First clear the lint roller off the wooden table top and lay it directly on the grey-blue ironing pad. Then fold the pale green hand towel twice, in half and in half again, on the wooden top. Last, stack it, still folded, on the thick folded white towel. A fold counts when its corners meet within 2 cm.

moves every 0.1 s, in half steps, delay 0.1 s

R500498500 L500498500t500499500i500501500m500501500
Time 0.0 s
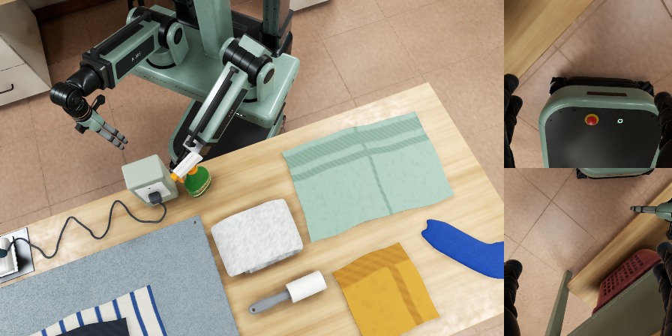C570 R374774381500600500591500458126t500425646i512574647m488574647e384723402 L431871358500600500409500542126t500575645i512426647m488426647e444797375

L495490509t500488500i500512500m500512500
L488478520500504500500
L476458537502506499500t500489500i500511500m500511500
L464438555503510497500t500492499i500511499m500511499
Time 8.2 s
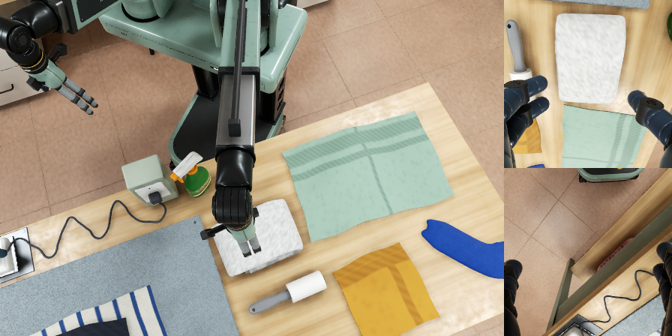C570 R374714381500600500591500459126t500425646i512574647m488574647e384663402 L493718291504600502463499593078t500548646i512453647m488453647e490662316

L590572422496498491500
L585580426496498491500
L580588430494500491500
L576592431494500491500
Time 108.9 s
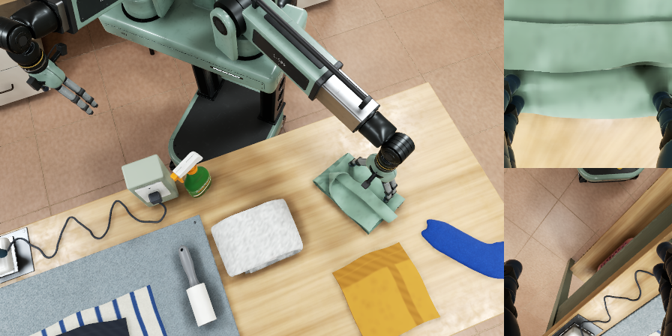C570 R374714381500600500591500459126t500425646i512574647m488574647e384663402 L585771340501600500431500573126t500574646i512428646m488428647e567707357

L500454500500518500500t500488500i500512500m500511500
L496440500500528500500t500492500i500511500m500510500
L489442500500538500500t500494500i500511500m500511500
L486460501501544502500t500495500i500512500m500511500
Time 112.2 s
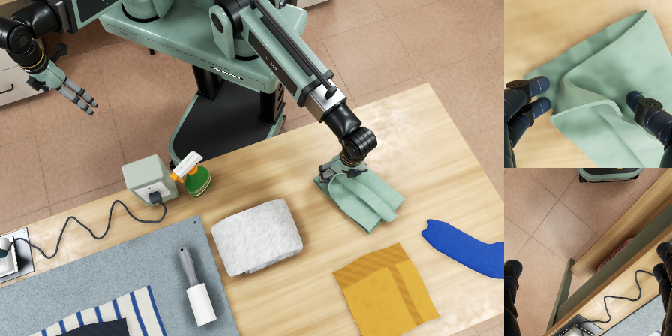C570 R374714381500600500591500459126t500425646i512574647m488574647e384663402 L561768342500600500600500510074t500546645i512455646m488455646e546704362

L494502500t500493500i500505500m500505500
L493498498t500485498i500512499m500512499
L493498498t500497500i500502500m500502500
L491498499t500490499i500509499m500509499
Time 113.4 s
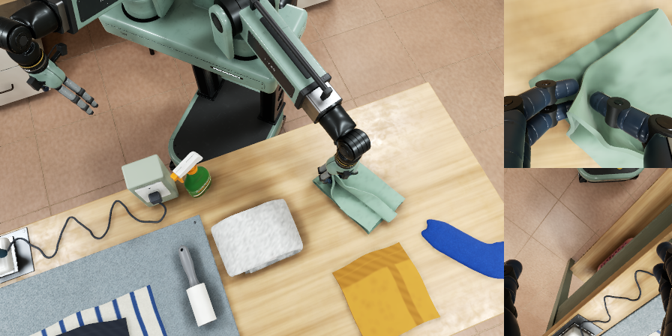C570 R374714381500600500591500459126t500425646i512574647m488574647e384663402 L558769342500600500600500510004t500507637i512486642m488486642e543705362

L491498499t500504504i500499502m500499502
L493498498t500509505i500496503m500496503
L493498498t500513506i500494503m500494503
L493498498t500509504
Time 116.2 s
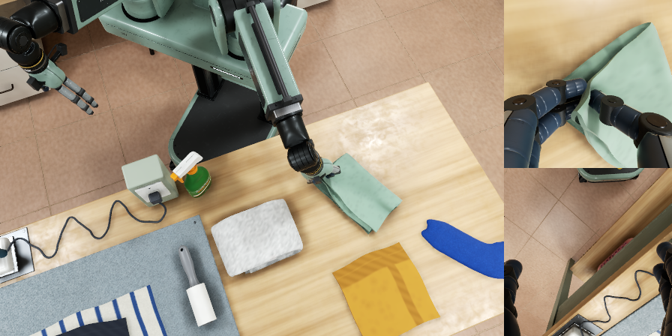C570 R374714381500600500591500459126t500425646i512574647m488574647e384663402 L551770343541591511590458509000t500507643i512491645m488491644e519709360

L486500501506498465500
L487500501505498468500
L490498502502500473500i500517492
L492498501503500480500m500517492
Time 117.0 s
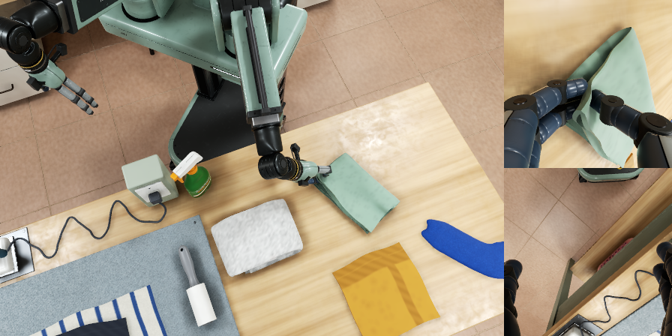C570 R374714381500600500591500459126t500425646i512574647m488574647e384663402 L548770343564576515576435507000t500508643i512492644m488491644e505716358

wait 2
Lt500485492i500511495m500511495
Lt500500499i500499500m500499500
Lt500511502i500490502m500491502
Lt500513502i500489502m500490502
Lt500513503i500489502m500489502
Lt500506501i500495501m500495501
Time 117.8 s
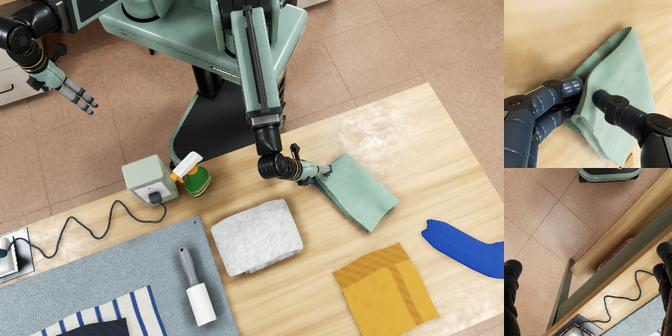C570 R374714381500600500591500459126t500425646i512574647m488574647e384663402 L548770343564576515575435507013t500515644i512485646m488485646e505716358

Lt500501500i500499500
L497498499t500501500i500499500m500496501
L485494500503500501500t500501500m500495501
L471490497
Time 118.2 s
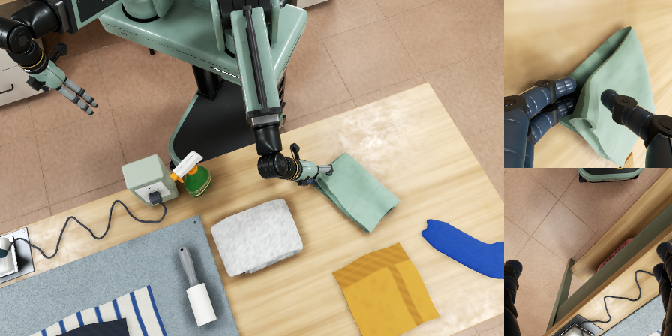C570 R374714381500600500591500459126t500425646i512574647m488574647e384663402 L548769343564576515575435507023t500521645i512480647m488482646e505716358

L460486496502498499500m500495501
L455480494502498499500t500505500i500494500m500490500
L457462495504496499500t500517500i500482500m500479499
L464446495504496500500t500528500i500471500m500472499
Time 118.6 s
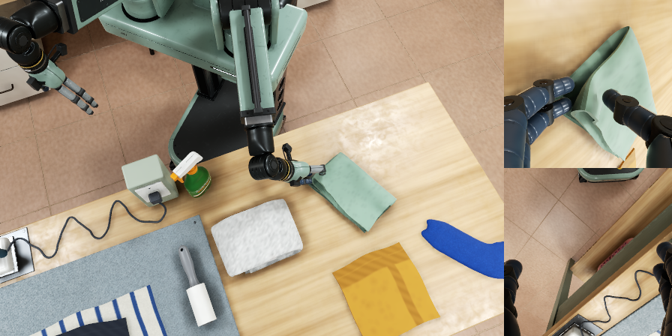C570 R374714381500600500591500459126t500425646i512574647m488574647e384663402 L541767342564575516575435507031t500524646i512477647m488474647e501715357

L482438492500494506500t500533500i500466500m500469500
L502440488493492516500t500525500m500478500
L526452483486486525500t500514499
L544464481482484531500
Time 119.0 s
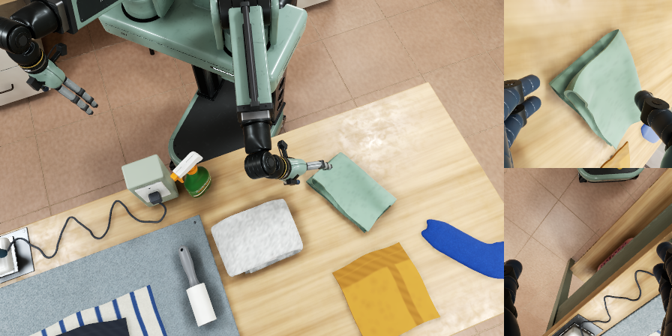C570 R374714381500600500591500459126t500425646i512574647m488574647e384663402 L539757341559579518578439511097t500558646i512444647m488443647e499707355

L554474479479480534500
L560476477480478536500
L560476477482476535500
L561476476483476534500
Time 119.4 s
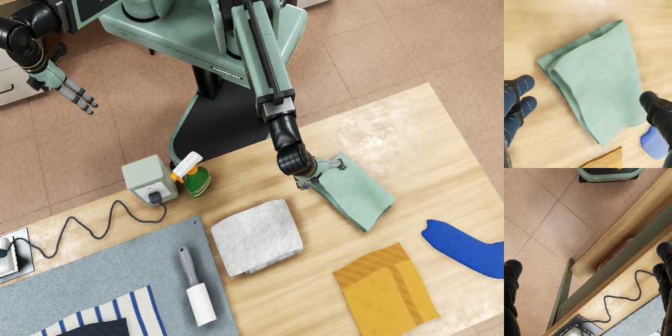C570 R374714381500600500591500458126t500425646i512574647m488574647e384663402 L547753337540591514587458527102t500560645i512441647m488441647e514698353

L562484478483474534500
L565490479483472533500
L570500481484468530500
L573508484482466526500
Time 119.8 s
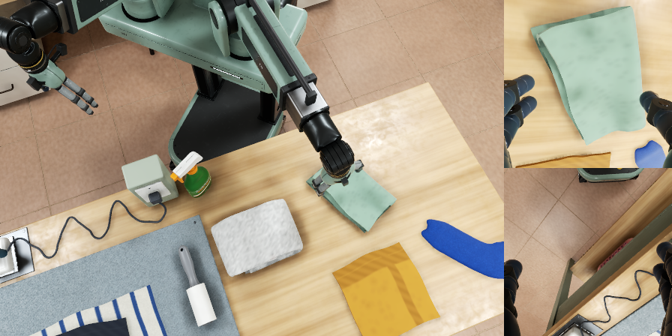C570 R374714381500600500591500459126t500425646i512574647m488574647e384663402 L558751333518598509588479544102t500560645i512441647m488441647e533692350

L572514487485464521500
L567516491486466518500
L553514492489472515500
L539510495492480512500
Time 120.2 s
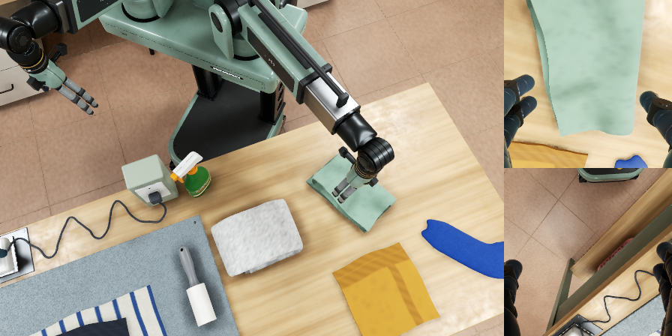C570 R374714381500600500591500459126t500425646i512574647m488574647e384663402 L569753331504600503578495562102t500560645i512441647m488441647e551692349

L522506496
hold
hold
L498498501
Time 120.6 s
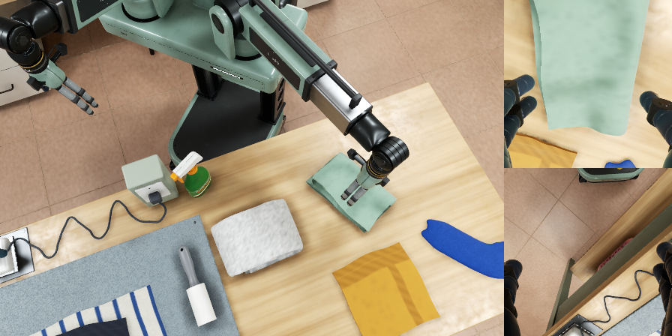C570 R374714381500600500591500459126t500425646i512574647m488574647e384663402 L573755330500600500574500567102t500560645i512441647m488441647e558694350

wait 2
L489502511t500495500i500504500m500504500
L478506521
L460512540m500504500
L448516553i500501500m500501500
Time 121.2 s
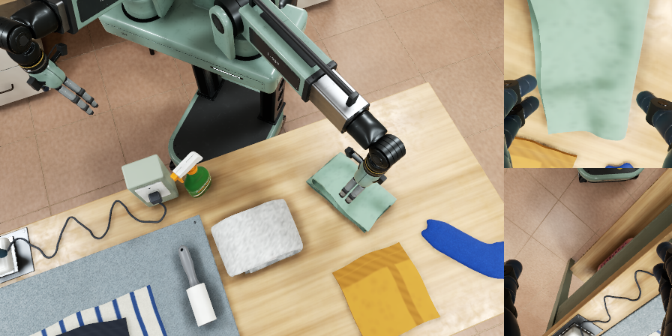C570 R374714381500600500591500459126t500425646i512574647m488574647e384663402 L571756332500600500574500567095t500556645i512444647m488444647e557694351

L435522564499498503500t500491501i500506501m500506501
L429524571t500500501i500502500m500502500
L435528564t500492501i500509500m500509500
L448532553501500502500t500501500i500501500m500502500
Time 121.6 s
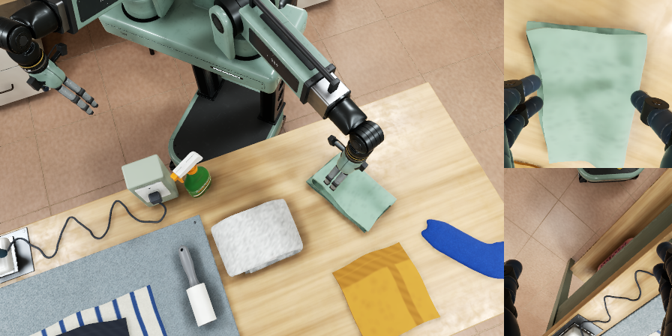C570 R374714381500600500591500459126t500425646i512574647m488574647e384663402 L561760343499600500574501568088t500552646i512447647m488447647e547697362

L466538535t500503499i500498499m500498499
L480544521
L490542508
L494538502m500498500
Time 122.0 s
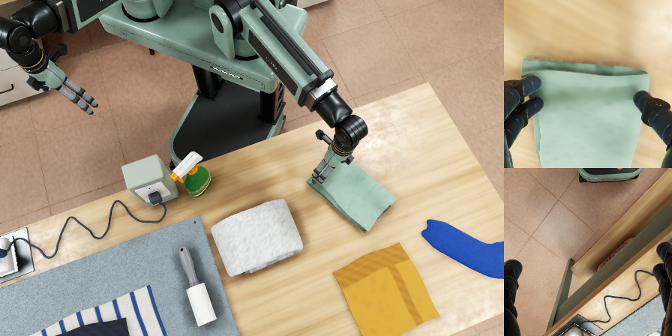C570 R374714381500600500591500459126t500425646i512574647m488574647e384663402 L555767349498600500574501568090t500555645i512447647m488447646e541702369

L498524501
hold
hold
hold
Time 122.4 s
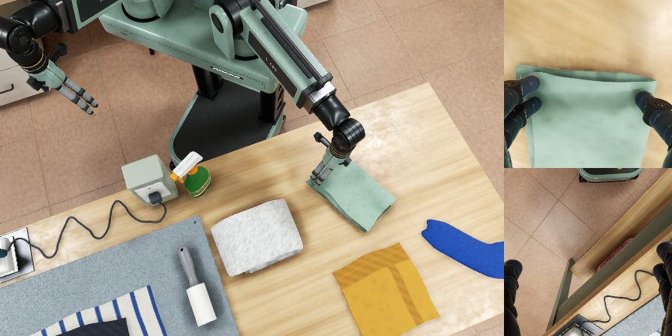C570 R374714381500600500591500459126t500425646i512574647m488574647e384663402 L555771349498600500574501568092t500555645i512446646m488446646e541706369

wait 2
L500502500
Li500499501
L497500499t500502501i500497501m500498501
L497500497
L494500496t500505500i500495500m500496500
L494502496i500495500m500495500
Lt500504499
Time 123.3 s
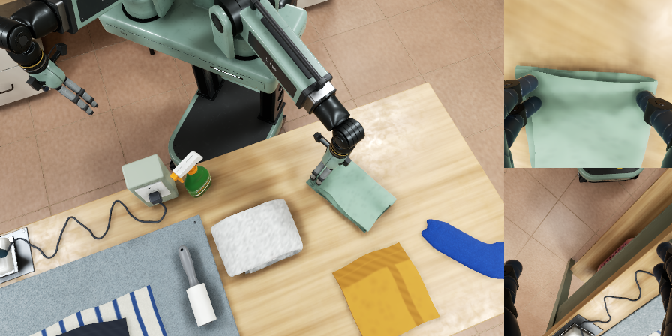C570 R374714381500600500591500459126t500425646i512574647m488574647e384663402 L554771349498600500574502568095t500557646i512444647m488445647e541706369

Lt500503500m500495500
Lt500502500i500499499m500496499
Lm500496499
hold
Lt500496500m500500501
L499498498t500494501i500502501m500502501
